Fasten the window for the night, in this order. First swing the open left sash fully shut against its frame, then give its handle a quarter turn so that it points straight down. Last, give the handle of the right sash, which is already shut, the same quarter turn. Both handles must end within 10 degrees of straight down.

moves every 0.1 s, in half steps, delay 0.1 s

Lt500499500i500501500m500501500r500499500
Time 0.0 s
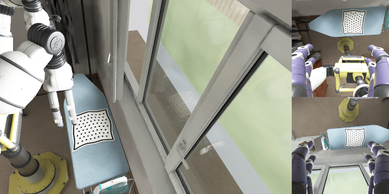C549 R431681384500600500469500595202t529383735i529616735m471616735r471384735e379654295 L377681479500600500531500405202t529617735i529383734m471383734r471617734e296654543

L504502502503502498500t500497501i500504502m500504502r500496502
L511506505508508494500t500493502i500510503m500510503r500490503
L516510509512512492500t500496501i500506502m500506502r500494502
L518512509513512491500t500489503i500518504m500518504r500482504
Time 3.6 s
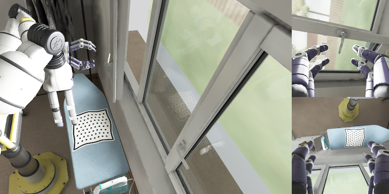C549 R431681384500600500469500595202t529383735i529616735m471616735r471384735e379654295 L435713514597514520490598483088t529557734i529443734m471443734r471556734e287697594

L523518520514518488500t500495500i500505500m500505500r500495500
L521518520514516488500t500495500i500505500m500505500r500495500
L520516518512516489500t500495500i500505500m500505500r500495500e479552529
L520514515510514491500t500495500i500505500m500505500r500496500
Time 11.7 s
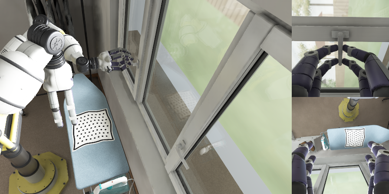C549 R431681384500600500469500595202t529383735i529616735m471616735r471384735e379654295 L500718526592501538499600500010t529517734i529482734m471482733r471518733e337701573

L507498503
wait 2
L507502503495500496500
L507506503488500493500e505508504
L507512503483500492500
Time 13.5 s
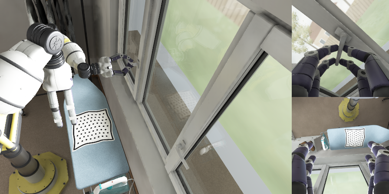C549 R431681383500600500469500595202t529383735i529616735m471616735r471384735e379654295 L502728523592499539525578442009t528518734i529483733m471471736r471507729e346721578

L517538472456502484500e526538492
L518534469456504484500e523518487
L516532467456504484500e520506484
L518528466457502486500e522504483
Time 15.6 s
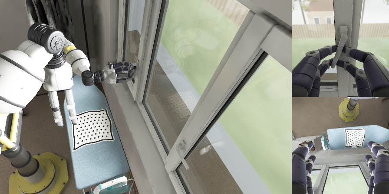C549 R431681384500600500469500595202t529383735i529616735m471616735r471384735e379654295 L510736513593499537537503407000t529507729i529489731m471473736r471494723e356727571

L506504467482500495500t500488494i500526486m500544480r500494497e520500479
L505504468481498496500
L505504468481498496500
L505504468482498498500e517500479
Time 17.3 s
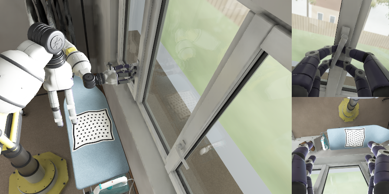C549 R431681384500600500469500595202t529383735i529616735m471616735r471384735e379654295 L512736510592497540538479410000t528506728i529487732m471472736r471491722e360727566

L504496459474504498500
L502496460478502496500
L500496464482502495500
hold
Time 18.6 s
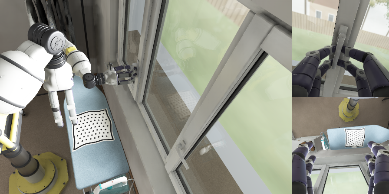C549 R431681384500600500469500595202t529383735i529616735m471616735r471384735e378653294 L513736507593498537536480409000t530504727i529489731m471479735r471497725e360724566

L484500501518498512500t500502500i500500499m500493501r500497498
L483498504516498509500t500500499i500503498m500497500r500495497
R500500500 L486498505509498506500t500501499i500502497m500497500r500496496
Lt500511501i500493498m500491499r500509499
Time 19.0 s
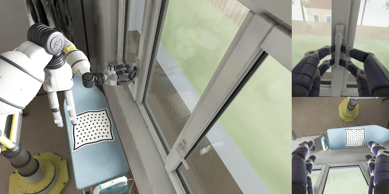C549 R431681383500600500469500595202t529383735i529616735m471616735r471384735e378654294 L512737508593500537537495407000t529506728i529484733m471474736r471501727e358720566

L491498501501498502500t500526504i500475500m500481499r500531503
Lt500540505i500459501m500473499r500550504
L497502499t500533504i500471502m500483499r500543505
R502500499 Lt500517502i500488501r500519503
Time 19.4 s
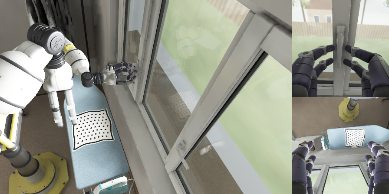C549 R431681384500600500469500595202t529383735i529616735m471616735r471384735e379654295 L510736509593500538538498407049t529535732i529460733m471455735r471533731e357719567

L501502502r500502502
R498500501 L498500501t500500501i500501501
L489500498r500498501
L477502491t500502501i500498501m500498501r500502501
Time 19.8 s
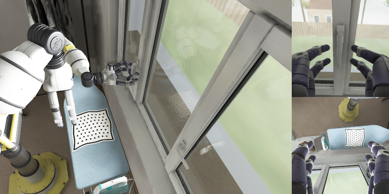C549 R431681383500600500469500595202t529383735i529616735m471616735r471384735e379654294 L510736509593500538538498407078t529552734i529448734m471448734r471552734e357719567

L463502484t500503500i500498500m500498500
L454500482t500506500i500494500m500494500r500506500e488486503
L444500478t500509500i500491500m500491500r500509500
L437500478t500505500i500495500m500495500r500505500
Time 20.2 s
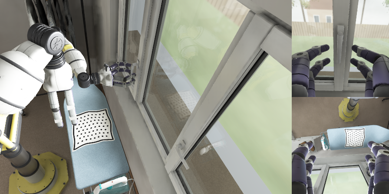C549 R431681383500600500469500595202t529383735i529616735m471616735r471384735e379654294 L503737506593500537537498407084t529555735i529445735m471445734r471555735e355718568

L427500481t500514500i500486500m500486500r500514500
L420498489t500505500i500494500m500494500r500506500e474484515
L414498498t500514500i500485500m500485500r500515500
L409498501t500505500i500494500m500494500r500506500
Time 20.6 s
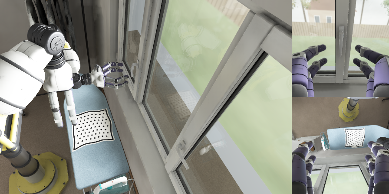C549 R431681383500600500469500595202t529383735i529616735m471616735r471384735e379654295 L488737502593500537537498407110t529568735i529433735m471433735r471567735e350716571

L411500504t500515500i500484500m500485500r500516500e468486521
L415500502t500505500i500494500m500494500r500506500
L422496502t500515500i500485500m500485500r500515500
L436498505t500504500i500496500m500495500r500504500
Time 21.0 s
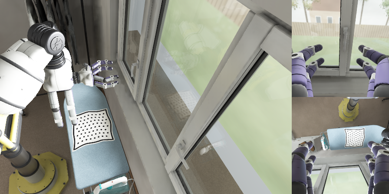C549 R431681383500600500469500595202t529383735i529616735m471616735r471384735e379654295 L469737503593500536536498407136t529581735i529419735m471419735r471581735e342714577

L454500507t500516499i500486499m500486499r500514499
L467502505t500522499i500478499m500478499r500522499
L485500503t500523501i500478501m500479501r500522501
Lt500515501i500482500m500481500r500518500
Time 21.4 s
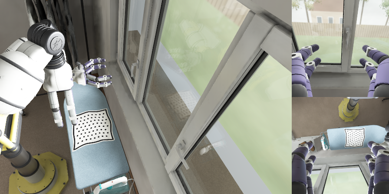C549 R431681384500600500469500595202t529383735i529616735m471616735r471384735e379654295 L458737503593500536536498407173t529601735i529402735m471402735r471598735e338714581

Lt500507500m500491500
Lt500504499r500504499
Li500499500
Rt500502500i500498500m500498500r500502500 Lt501500500
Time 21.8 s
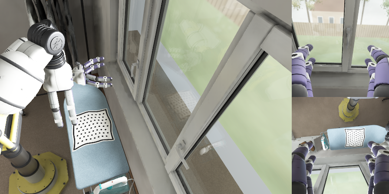C549 R431681383500600500469500595202t529383735i529616735m471616735r471384735e379654295 L458737504593500537537498407202t529616735i529384735m471383735r471616735e338713580

R509504496498498497500t500503501i500496501m500496501r500504501 Lt500499500
R523508492496494491500t500501500i500499500m500499500r500501500 L500500500
R534510487494490487500t500504501i500494502m500494502r500506502
R539512483493488486500t500500499i500500499m500500499r500500499
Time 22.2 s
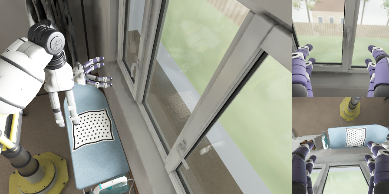C549 R432681383502600499468502595202t529386735i529614735m471614735r471386735e379654294 L458737504593500538538498407202t529617735i529383735m471383735r471617734e339713580

R543514481493486483500t500503499i500497499m500497499r500503499
R544514480492486481500t500500499i500501499m500501499r500499499
R548514478491486480500t500509502i500488503m500488503r500512503
R550516478491486480500t500504500i500496500m500496500r500504500
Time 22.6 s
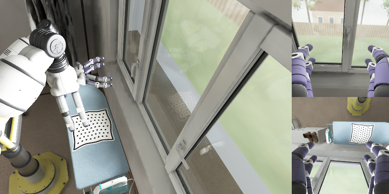C549 R443684378513599494459511590197t529389734i529611735m471611735r471389735e380655292 L458737504593500538538498407202t529616734i529383735m471383735r471617734e338713580

R555518478492484477500t500503500
R557518474490484475500t500503499i500498498m500498498r500502498e492504467
R558518471490482475500t500508500i500498499m500498499r500502499
R560518471490482475500t500505500i500495500m500495500r500505500
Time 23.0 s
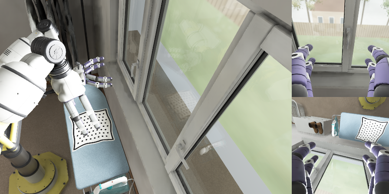C549 R455688373528595490451523584184t529395735i529605735m471605735r471395735e380657287 L458737504593500537537498407202t529617734i529383735m471383735r471617734e338713580

R566520470489480473500t500507500i500496500m500496500r500504500
R569522470488480472500t500503500i500493500m500493500r500507500
R568522469488480472500t500507500i500490500m500490500r500510500e518532444
R566522470491480472500t500499500i500495501m500495501r500505501e537548437
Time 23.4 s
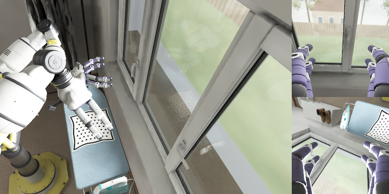C549 R469692367546588487445539574169t529404735i529598735m471598735r471402735e381660279 L458737504593500537537498407202t529617734i529383735m471383735r471617734e339713580

R571526469491478472500t500496500i500499500m500499500r500501500e537554434
R573528468488478472500t500507500i500494500m500494500r500506500e531554436
R571526469488478472500t500511499i500490499m500490499r500510499e529556435
R569526470490478471500t500512500i500489500m500489500r500511500e538570431
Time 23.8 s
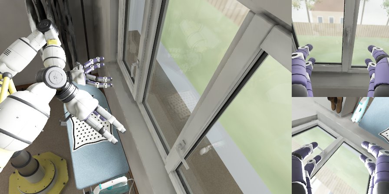C549 R482696361561578489444553563164t529403735i529593735m471593735r471407735e388670267 L458737504593501537537498407202t529617734i529383735m471383735r471617734e339713580

R571528466490478471500t500508500i500490500m500490500r500510500
R572530464490478471500i500493500m500493500r500507500
R570526465488478472500t500505500
R570526465490478471500t500507500i500495500m500495500r500505500
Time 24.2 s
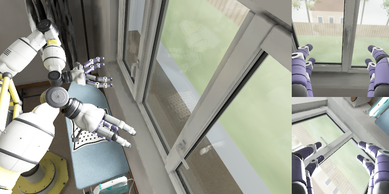C549 R498701355577564493447569549136t529418735i529579735m471579735r471421735e393683254 L458737504593501537537498407202t529617734i529383735m471383735r471617734e339713580

R572528464491478472500t500508500i500495500m500495500r500505500
R574528462491478472500t500509500i500493500m500493500r500507500
R570524465489478473500t500508500
R570524465488478472500t500508500i500493500m500493500r500507500
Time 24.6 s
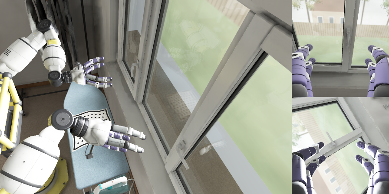C549 R515706347589546502456583533119t529428735i529572735m471572735r471428735e395696241 L458737504593501537537498407202t529617734i529383735m471383735r471617734e338713580

R568524464491478472500t500503500i500493500m500493500r500507500e495578438
R568524464492480474500t500510499i500482499m500482499r500518499
R564522466492480474500t500505500i500495500m500495500r500505500
R564522469492480474500t500505500i500495500m500495500r500505500
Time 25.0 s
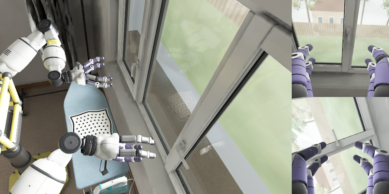C549 R530709340594531512468593520099t529437735i529561734m471561734r471439734e395711230 L458737504593500537537498407202t529617734i529383735m471383735r471617734e339713580

R563524468493480476500t500505500i500497500m500497500r500503500
R558526468492482477500i500495500m500495500r500505500e490562463
R556522469492482477500t500505500i500495500m500495500r500505500
R553518474495484479500i500496500m500496500r500504500
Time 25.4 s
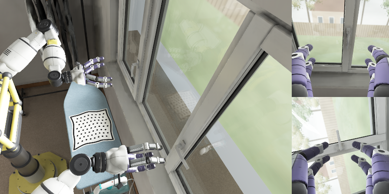C549 R543713334596517522481598509085t529445734i529555734m471555734r471445734e394724222 L458737504593500537538498407202t529617734i529383735m471383735r471617734e339713580

R551518475495484482500t500510499i500485498m500485498r500514498
R545516477495486482500t500505500i500495500m500495500r500505500e502550484
R540512478495488482500t500501500
R537512480494488484500t500500501i500502501m500502501r500498501
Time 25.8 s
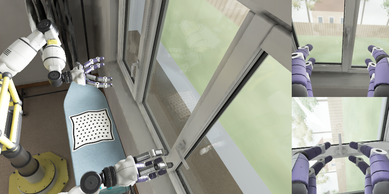C549 R553716330594506532493600502065t529453734i529544733m471544733r471455733e394733219 L458737504593501538538498407202t529617734i529383735m471383735r471617734e339713580

R528508484498492489500t500501500
hold
hold
hold
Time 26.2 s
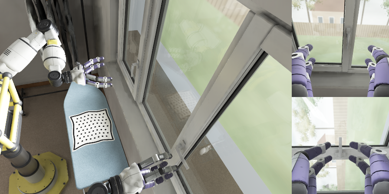C549 R559718327593501538500600500068t529453735i529546734m471546734r471453734e394737218 L458737504593500538538498407202t529617734i529383735m471383735r471617734e339713580

R512500507r500501500
R522500512
R532500515t500503499i500495499m500495499r500505499
R536502514t500502500i500498500m500498500r500502500
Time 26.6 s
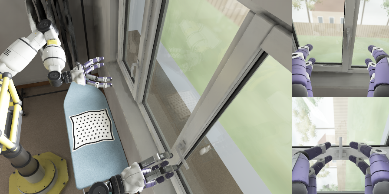C549 R561718329593500538500600500067t529454734i529546734m471546734r471454734e396736219 L458737504593500538538498407202t529617734i529383735m471383735r471617734e339713580

R540500516t500504499i500494499m500494499r500506499
R541502518t500501501i500500501m500500501r500500501
R542500520t500502500i500495500m500495500r500504500
R539500515t500498501i500501501m500501501r500499501
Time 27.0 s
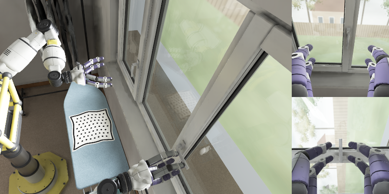C549 R569718332593500538500600500059t529457734i529542734m471542734r471458734e402734225 L458737504593501538538498407202t529617734i529383735m471383735r471617734e339713580

R533500514t500500501
R526502509
R514500507t500501500
hold
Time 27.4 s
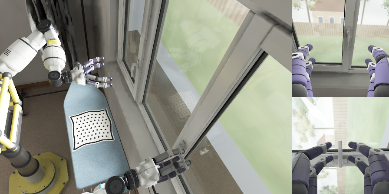C549 R576718335593500538500600500060t529457735i529542735m471542735r471458735e407733230 L458737504593501538538498407202t529617734i529383735m471383735r471617734e339713580

hold
Rt500506500i500495500m500495500r500505500
hold
Rt500506500i500494500m500494500r500505500
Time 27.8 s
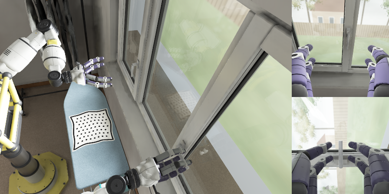C549 R577718335593500537500600500059t529458735i529542735m471542735r471458735e408733230 L458737504593500538538498407202t529617734i529383735m471383735r471617734e339713580

Rt500506500i500495500m500495500r500505500
Rt500506500i500495500m500495500r500505500
Rt500506500i500495500m500495500r500505500
Rt500506500i500495500m500495500r500505500
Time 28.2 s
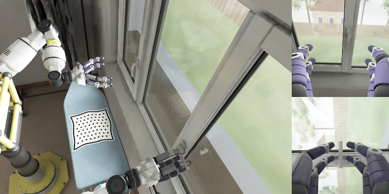C549 R577718335593500537500600500041t529468735i529534735m471534735r471466735e408733230 L458737504593500538538498407202t529617734i529383735m471383735r471617734e339713580

Rt500506500i500495500m500495500r500505500
Rt500506500i500495500m500495500r500505500
Rt500505500i500495500m500495500r500505500
Rt500505500i500495500m500495500r500505500
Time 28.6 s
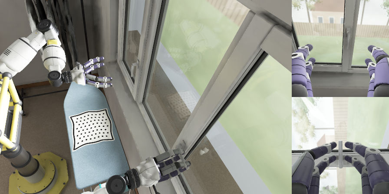C549 R577718335593500537500600500027t529476735i529528735m471528735r471472735e408733230 L458737504593500538538498407202t529617734i529383735m471383735r471617734e339713580

Rt500505500i500495500m500495500r500505500
Rt500505500i500495500m500495500r500505500
Rt500501500i500495500m500495500r500505500
Ri500494500m500494500r500505500
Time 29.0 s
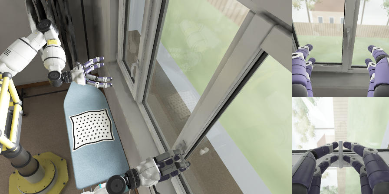C549 R577718335593500537500600500015t529481735i529522735m471522735r471478735e408733230 L458737504593500538538498407202t529617734i529383735m471383735r471617734e339713580

Ri500500499m500500499r500505500
Rt500506497i500493497m500493497r500506497
Rt500516493i500479491m500479491r500520491
Rt500524489i500466484m500466484r500531484
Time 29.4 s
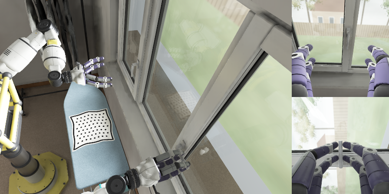C549 R577718335593500537500600500014t529481735i529521735m471521735r471481735e408733230 L458737504593500538538498407202t529617734i529383735m471383735r471617734e339713580

Rt500527488i500463482m500463482r500536482
Rt500526488
R500500500
R503500501
R507502503504500502500
R507506503511500505500
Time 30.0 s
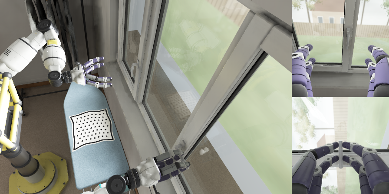C549 R577718335593500537500600500010t529483734i529519734m471519734r471483734e408733230 L458737504593500538538498407202t529617734i529383735m471383735r471617734e339713580

R507512503516500506500
R507520503523498509500
R507526503529498512500i500467483r500533483
R505532504534498515500i500470485r500532484
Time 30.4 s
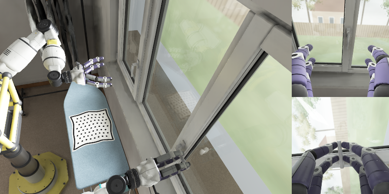C549 R577718335593499537497599510010t528479735i529514733m471520734r471484733e409736230 L457736504593500538538498407202t529617734i529383735m471383735r471617734e339713580

R506540508538498518500
R503542512539498519500i500473486
R503542515542498520500i500469483r500533482
R502542518543496521500e508528502
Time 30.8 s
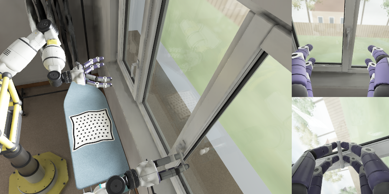C549 R576723336593499536489594532010t528477736i529513733m471520735r471484733e410742230 L457736503593500538538498407202t529617734i529383735m471383735r471617734e339713580

R502540521544496519500 Le498494497
R500538522541496518500
R500536524541496518500
R501532526536496517500 L503502501
